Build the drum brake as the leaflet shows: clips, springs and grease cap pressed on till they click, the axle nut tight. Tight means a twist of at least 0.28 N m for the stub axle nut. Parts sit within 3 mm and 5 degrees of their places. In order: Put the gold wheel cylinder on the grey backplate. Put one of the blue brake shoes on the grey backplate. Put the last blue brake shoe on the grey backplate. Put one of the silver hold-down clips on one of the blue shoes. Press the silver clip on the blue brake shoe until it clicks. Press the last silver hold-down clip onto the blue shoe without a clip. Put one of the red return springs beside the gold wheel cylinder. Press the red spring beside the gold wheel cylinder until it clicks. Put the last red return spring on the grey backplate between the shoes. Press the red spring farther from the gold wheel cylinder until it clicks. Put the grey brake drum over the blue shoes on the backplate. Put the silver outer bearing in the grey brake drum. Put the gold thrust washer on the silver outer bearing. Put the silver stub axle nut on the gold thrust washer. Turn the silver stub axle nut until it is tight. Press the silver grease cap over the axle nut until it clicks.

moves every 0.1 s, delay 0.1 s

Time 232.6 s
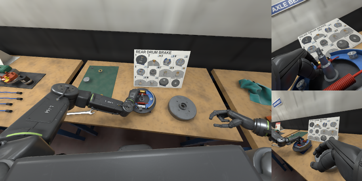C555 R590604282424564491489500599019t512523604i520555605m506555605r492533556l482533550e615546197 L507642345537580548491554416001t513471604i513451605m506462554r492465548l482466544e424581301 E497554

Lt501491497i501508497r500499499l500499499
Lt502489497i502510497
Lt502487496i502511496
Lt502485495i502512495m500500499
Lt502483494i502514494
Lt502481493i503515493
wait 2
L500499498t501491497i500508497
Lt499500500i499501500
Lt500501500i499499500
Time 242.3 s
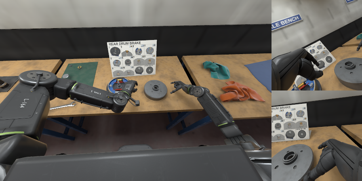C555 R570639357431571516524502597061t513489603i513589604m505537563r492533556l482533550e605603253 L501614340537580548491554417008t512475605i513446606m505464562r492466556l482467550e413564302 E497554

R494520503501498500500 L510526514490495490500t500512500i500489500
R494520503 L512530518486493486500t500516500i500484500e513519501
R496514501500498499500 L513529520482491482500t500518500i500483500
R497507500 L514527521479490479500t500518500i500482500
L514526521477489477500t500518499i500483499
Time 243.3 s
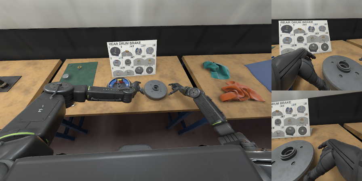C555 R568647359431571514522501598061t513489603i513589604m505537563r492533556l482533550e601606255 L512635354563575523524509403060t512511603i513413605m505464562r492466556l482467550e422579301 E497554

L504529506495497495500e514517496
L503525505497498496500e513515496
L502517503e509511497
hold
hold
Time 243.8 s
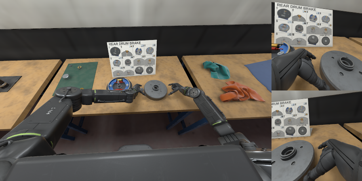C555 R568647358431571514522501598061t513489603i513589604m505537563r492533556l482533550e601606255 L515646357568571519528499404060t512511603i513414605m505464562r492466556l482467550e428585300 E497554

hold
hold
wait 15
R498504501501499500500 L500505501500502500500
R497509503501497500500 L502510502501503500500
R496513504501495500500 L503514504501505500500
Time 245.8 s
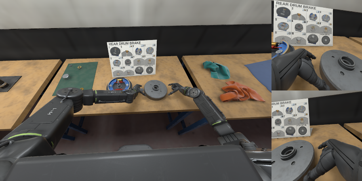C555 R568647359431571514521501598061t513489603i513589604m505537563r492533556l482533550e601606256 L515648357568571519528499404060t512511603i513414605m505464562r492466556l482467550e428586300 E497554

R496515505501495500500 L504515505501505500500
R496514504502495500500 L504515505501505500500
R495513503502495500500 L504513504502505501500
R494508502 L505509502
R493504501 L505504501
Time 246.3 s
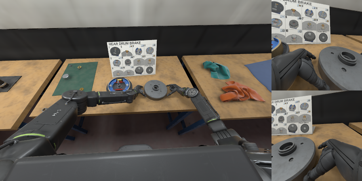C555 R567653361430570511514499599061t513489603i513589604m505537563r492533556l482533550e597608259 L517654359569571515521501402060t512511603i513414605m505464562r492466556l482467550e432589298 E497554

R493501500 L506501500500501500500
R493500499500500499500 L506499500e506506497
R493499499 L505499499e505506497
R494499498 L504499499e505505498
R494499499 L503500499e505502499
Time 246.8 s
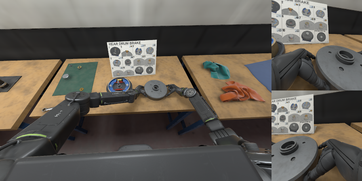C555 R564654361430571510513499599062t512489603i512589604m505537563r492533556l482533550e595608260 L519654360569571514519501402060t512511603i512414605m505464562r492466556l482467550e434591298 E497554

R495499499 L503499499t502499500i501497499e505501500
Rt501502501 Li501497499e504501500
Rt502502501i502498501 Li502497499
Rt503503501 Lt503498501
Ri503498501 L501499500
Rt504503501 Lt504498501
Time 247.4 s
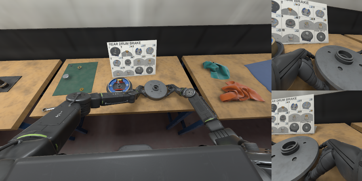C555 R564654361430571510514499599063t511488602i511590603m505537563r492533556l482533550e595609261 L520655360569571514520501402062t511512602i512411604m505464562r492466556l482467550e435592298 E497554

Rt504504501i503497501 Lt504497501i503498499
hold
Rt505504502 Lt505497501
Rt505504502i504496502 Lt505496501
hold
hold
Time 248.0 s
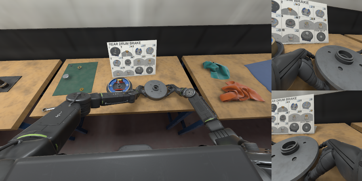C555 R564654361430571510513499599063t512488603i512590603m505537563r492533556l482533550e595609261 L520655360569571514520501402061t512511603i512411604m505464562r492466556l482467550e435592298 E497554

Rt505505502i503495502 Lt505496501
Rt505506502i503494502 Lt505496501i503498500
Ri503493502
Ri503492503 Lt506496501
R495499499t505506502i503491503 Li502501500
R494499499i503489503 L503499501i502502501
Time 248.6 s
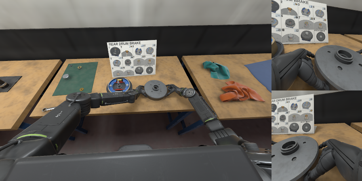C555 R564654361430571510514499599062t512488603i513590603m505537563r492533556l482533550e595609261 L520655360569571514519501402062t512510603i513408603m505464562r492466556l482467550e435592298 E497554

R492499496t506507502i503488503 L504499498
R490499489 L503499491t507497500i502503501
R489500482i504486504 L502499483i502504502
R489500475t508506502 L500498476t508498500i501506502e490505495
R488499470i505483505 L498498471t504498500e488505494
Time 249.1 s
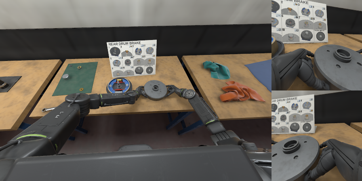C555 R562654358431571511514499599061t512492604i511593602m505537563r492533556l482533550e596609257 L520655356569571514520501402063t514509603i513404601m505464562r492466556l482467550e434592296 E497554

R488499466t505503500 L497498468t500498501i502511505e487505493
R487499466t502501499i506481506 L496499466t497498500i503513506e486506492
R486499466t500499499 L494499467t499499500i504516507e485506492
R485500467t501499499 L493499467t497498500i504518507e484505491
R482500468t501499500i507482506 L491499468t501499500i505518507e483504490
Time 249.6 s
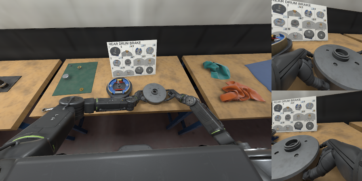C555 R560654346431571512515498599059t517493604i511593602m505537563r492533556l482533550e600608247 L517654346569571516521501402061t515508603i511405601m505464562r492466556l482467550e428594293 E497554

R480500469t500500499 L490499469t500499500i505518506e483504490
R478499470t499500500 L487500470t500503501i505519507e482503490
R476499471t499501500 L486500471t497503501i505519506e481503489
R475500472i508482506 L485500471t499503500e481502489
R475500473t500502501 L486500472i505518505e482501489
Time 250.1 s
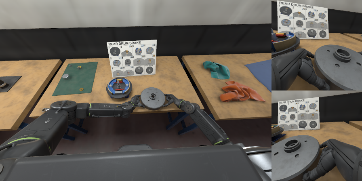C555 R554654336431571512516499599061t516492603i511594602m505537563r492533556l482533550e600608237 L511654335568571516522501402061t512510603i512410603m505464562r492466556l482467550e419596289 E497554

R475500475t499502501 L487500474e484501489
R476500477t499502501i509481506 L489500476e486501490
R479500479t499503500 L491500479e488500492
R482500483t500502500 L494500483
Li505514504
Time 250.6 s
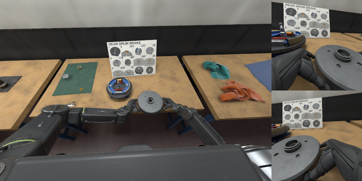C555 R548654328431571512516499599061t513492603i511596601m505537563r492533556l482533550e597610230 L505654327568571516522501402060t513511603i512412604m505464562r492466556l482467550e412596285 E497554

R489499493t501501500i510480507
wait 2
L504500497i505512503
Ri511480506
Rt502501500
Li506510503
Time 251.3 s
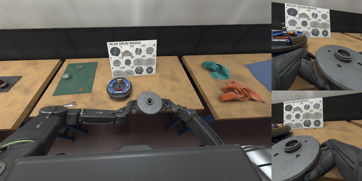C555 R547654327431571512516499599061t512492603i511595601m505537563r492533556l482533550e596610228 L504654326568571516522501402059t513511603i512414605m505464562r492466556l482467550e410596283 E497554

Ri511480506
Li506508502
hold
Li506507502
hold
Ri511480506 Li506506502
Rt502501500
Li506505502
hold
Li507505501
Li507505501
Ri511480506
Li507504501
Li507503501
Li507503501
Li507502501
R492499496 L504500497
R492499494 L504500495i507501500
R492499492 L504500494
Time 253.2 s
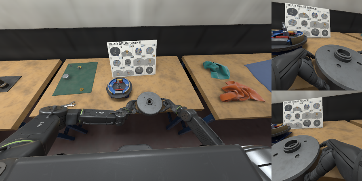C555 R547654327431571512516499599061t513492602i513595601m505537563r492533556l482533550e596610228 L504654325568571516522501402061t513511603i513411604m505464562r492466556l482467550e410596283 E497554

R492499491 L504499492
R492499491t500500501 L504499492i507503501
R492499491t499498501 L504499492
Rt499497501 L504499493
Rt499498500
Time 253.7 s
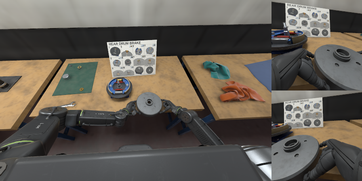C555 R547654324431571512516499599062t514491603i514595601m505537563r492533556l482533550e597610226 L504655323568571516522501402063t513510603i513407602m505464562r492466556l482467550e410597282 E497554

R496499497t499499500 L502499497
R501499500 L499499500i508507503
R505499502 L496499502
R508499504 L493499503i507507502
R507499502504498499500i505486503 L495500501504501501500
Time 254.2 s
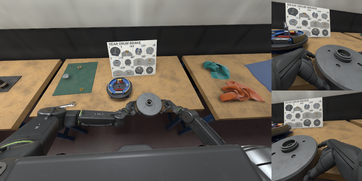C555 R549654325431571511515499599060t513489603i518587604m505537563r492533556l482533550e598609226 L503655324569571515521501402061t513510603i515410604m505464562r492466556l482467550e409597282 E497554

R504501498508500498500i502489502 L497501498508500502500e502505497
R501502495512502497500i500493502 L499502495511498503500i504500500
R500503494513503497500i498495501 L500503494513497504500i503498499
R499503494514503496500i498496501 L501503494514497504500i501497498
R499504495514503496500i497497500 L501504494514497505500i500496498
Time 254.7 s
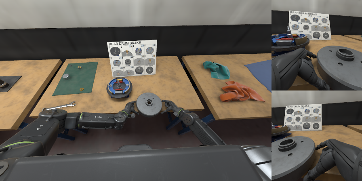C555 R551655325433571521517487598055t513490603i520578607m505537563r492533556l482533550e599608225 L502655324566571525523513404059t513511603i519414605m505464562r492466556l482467550e410599281 E497554

R500504495514503496500i498499500 L500504495514497505500i499496498
R500504495514503497500i498501500 L500504495514496505500i499496498e511512493
R500504495514504497500i498503499 L500504495514496504500i498495497
R500505495513504497500i496509498 L500504495513496504500i496496498
R500503496510503497500i497510497 L500503496510498503500i496498499e507511490
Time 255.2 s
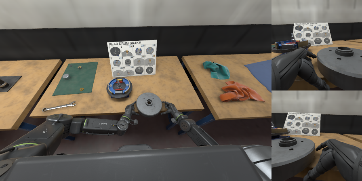C555 R551657324438569538520467592056t513489603i516579607m505537563r492533556l482533550e598608222 L501657323559569542526533409060t513511603i516412604m505464562r492466556l482467550e413604277 E497554

Ri498508498 Li497499499
Ri499503499
hold
Li500498499
hold
Li500497499
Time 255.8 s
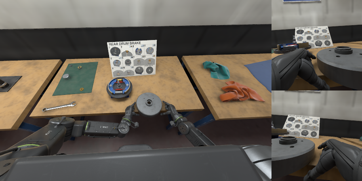C555 R551658324440567544521461589061t513490603i513589604m505537563r492533556l482533550e597608221 L501658322557567547527539412060t513511603i513413605m505464562r492466556l482467550e415607275 E497554

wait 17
R495500501500501500500 L501500501500498500500
R491500503500503500500 L502500503500497500500e505506496
R488499505500504500500 L503500505500496500500e507508493
R488499505500504500500 L503499505500496500500e507508492
R491498503499503500500 L503498504499497499500e505505495
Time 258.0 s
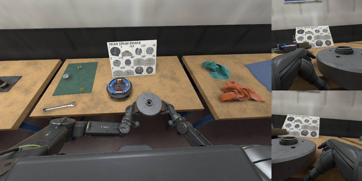C555 R549658325441567545523461589061t513490603i513589604m505537563r492533556l482533550e592611219 L502658323556567549529539413060t513511603i513412604m505464562r492466556l482467550e416608274 E497554

R495498502497502501500 L502498502497498499500
R497498501496501502500 L501497502495499498500
R498497501494500503500 L501497501494500497500
R498496501493500504500 L500497501493500495500
R498495502492500505500 L500496501492500494500
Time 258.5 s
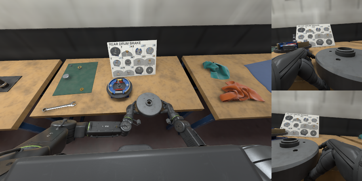C555 R547657326441568544526465590061t511489603i513589604m505537563r492533556l482533550e584615217 L503658325556568547532535412060t513511603i513412604m505464562r492466556l482467550e417609273 E497554

R498495502491499505500t503501501 L500495502492501494500
R499495502491499505500t505502501 L500495502492501494500
R499495501492499504500t507504502 L500495501493501495500t504498501
R499496501494500504500t509506503 L500496501494501496500
Rt510507504 Lt508496502
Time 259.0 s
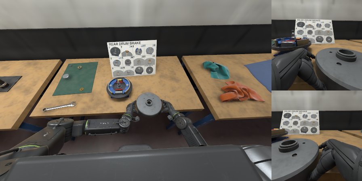C555 R547656327436569535527477594065t507485601i513589604m505537563r492533556l482533550e583616218 L503657325561569539533522408063t507513602i513412604m505464562r492466556l482467550e415608274 E497554

Rt512507503 Lt509496502
R499498500499500501500t513507503 Lt510496502
Rt513508503 Lt511496502
Lt512496502
Rt512509503 Lt512496502
